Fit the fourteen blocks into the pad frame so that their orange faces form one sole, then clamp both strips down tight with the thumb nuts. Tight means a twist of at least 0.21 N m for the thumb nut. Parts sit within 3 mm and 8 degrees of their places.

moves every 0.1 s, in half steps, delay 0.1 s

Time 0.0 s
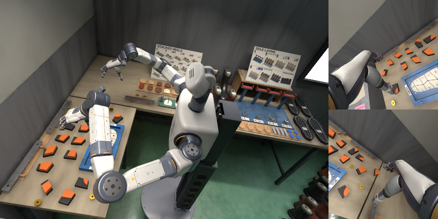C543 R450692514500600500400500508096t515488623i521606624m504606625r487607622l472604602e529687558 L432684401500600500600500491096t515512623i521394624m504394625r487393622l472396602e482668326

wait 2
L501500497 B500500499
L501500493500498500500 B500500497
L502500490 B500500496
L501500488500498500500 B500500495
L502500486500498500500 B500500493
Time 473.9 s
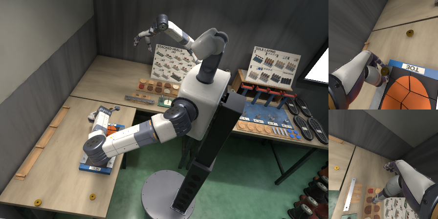C543 R491658560500600500410500543096t515488623i521606624m504606625r487607622l472604602e581652573 L435753468500600501567500426014t515473624i515435625m507455570r490458563l478459556e463680370

Lt498490498i502510498
Lt497490498i504510498
Lt496489498i504511498
Lt496488498i505511497
Lt496487498i505512497
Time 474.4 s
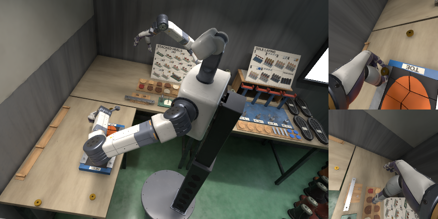C543 R491658560500600500410500543096t515488623i521606624m504606625r487607622l472604602e581652573 L435753468500600501567500426012t510473624i519436625m507455570r490458563l478459556e463680370

Lt497486498i504512497
Lt498485498i502512497
Li500512497
Lt496498500i503501500
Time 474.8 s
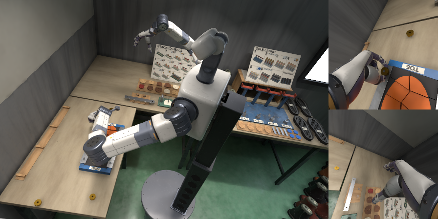C543 R491658560500600500410500543096t515488623i521606624m504606625r487607622l472604602e581652573 L435753468500600501567500426006t502468624i528440625m507455570r490458563l478459556e463680370

Lt495501500i504498500
Lt496502500i504497500
Lt501505500i499494500
Lt509508500i492492500
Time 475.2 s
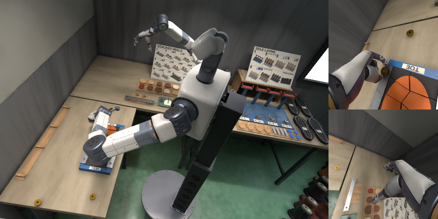C543 R491658560500600500410500543096t515488623i521606624m504606625r487607622l472604602e581652573 L435753468500600501567500426007t496469624i533438625m507455570r490458563l478459556e463680370

Lt515509500i486492500
Lt515506500i486495500
Lt509500500i491501500
Lt504493499i497508499
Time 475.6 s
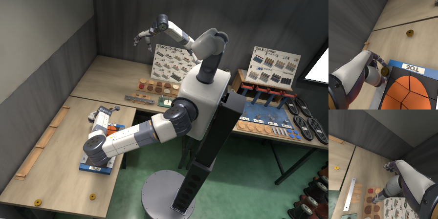C543 R491658560500600500410500543096t515488623i521606624m504606625r487607622l472604602e581652573 L435753468500600501567500426020t513478624i517430625m507455570r490458563l478459556e463680370

Lt501488498i500512498
Lt499488498i502512498
Lt498490498
Lt498490498i503510498
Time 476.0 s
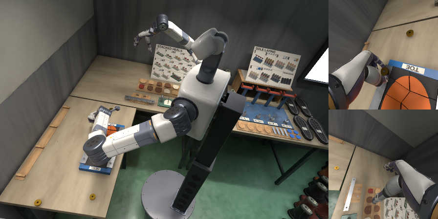C543 R491658560500600500410500543096t515488623i521606624m504606625r487607622l472604602e581652573 L435753468500600501567500426014t513473624i516435625m507455570r490458563l478459556e463680370

Lt497489498i504511497
Lt496488498i505511497
Lt496487498i505512497
Lt496486498i503512497
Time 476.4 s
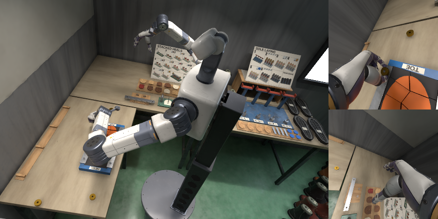C543 R491658560500600500410500543096t515488623i521606624m504606625r487607622l472604602e581652573 L435753468500600501567500426012t508472624i523436625m507455570r490458563l478459556e463680370

Lt498485498i502513497
Lt499485498
Lt496496500i503503500
Lt496500500i504500500
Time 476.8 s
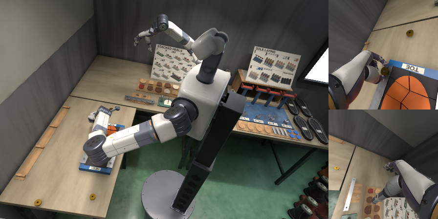C543 R491658560500600500410500543096t515488623i521606624m504606625r487607622l472604602e581652573 L435753468500600501567500426005t500468624i529440626m507455570r490458563l478459556e463680370

Lt496502500i505498500
Lt499503500i502496500
Lt505507500i495493500
Lt513508500i488492500
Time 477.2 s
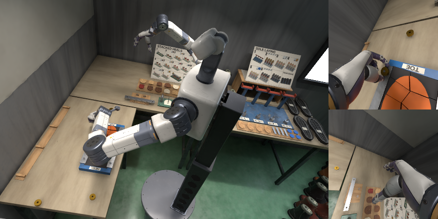C543 R491658560500600500410500543096t515488623i521606624m504606625r487607622l472604602e581652573 L435753468500600501567500426011t499471625i531436626m507455570r490458563l478459556e463680370

Lt516507500i485494500
Lt512502499i489498499
Lt506496499i495505499
Lt502490498i499511498
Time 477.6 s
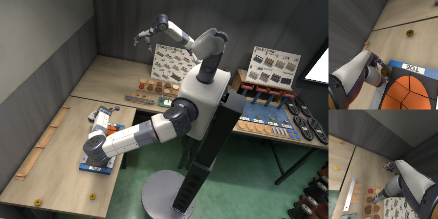C543 R491658560500600500410500543096t515488623i521606624m504606625r487607622l472604602e581652573 L435753468500600501567500426017t515476624i516432625m507455570r490458563l478459556e463680370

Lt501488498i501512498
Lt498489498
Lt498489498i503510498
Lt497489498i504511497
Lt496488498i505511497
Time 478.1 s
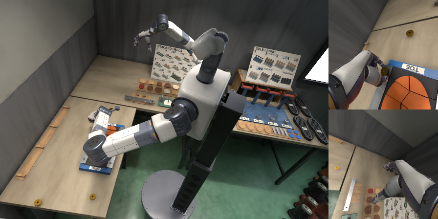C543 R491658560500600500410500543096t515488623i521606624m504606625r487607622l472604602e581652573 L435753468500600501567500426014t512473624i518435625m507455570r490458563l478459556e463680370

Lt495487498i504512497
Lt496486498i504512497
Lt497485498i503513497
Lt499485498i501513497
